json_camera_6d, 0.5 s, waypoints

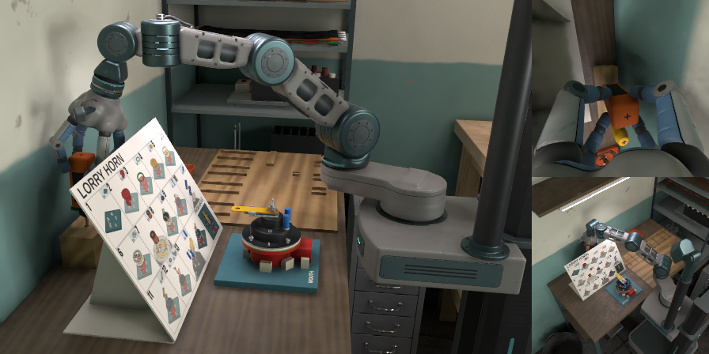R -363 -21 1086, -37 87 32, -56 -49 67, 49, tips 0 -33 156, 35 0 157, 0 35 157, -35 0 157. Base. Camera 582, 2 -93 -36
{"arm": {"position": [-0.363, -0.021, 1.086], "rotation": [-0.740, -0.062, -0.670, -0.564, -0.486, 0.667], "gripper": 0.049, "thumb": [0.000, -0.033, 0.156], "index": [0.035, 0.000, 0.157], "middle": [0.000, 0.035, 0.157], "ring": [-0.035, 0.000, 0.157]}, "base": [0.000, 0.000, 0.000]}

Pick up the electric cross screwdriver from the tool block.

{"arm": {"position": [-0.363, -0.039, 1.079], "rotation": [-0.738, -0.066, -0.671, -0.563, -0.487, 0.667], "gripper": 0.034, "thumb": [0.000, -0.002, 0.140], "index": [-0.011, 0.000, 0.128], "middle": [0.000, -0.012, 0.128], "ring": [0.012, 0.000, 0.127]}, "base": [0.000, 0.000, 0.000]}
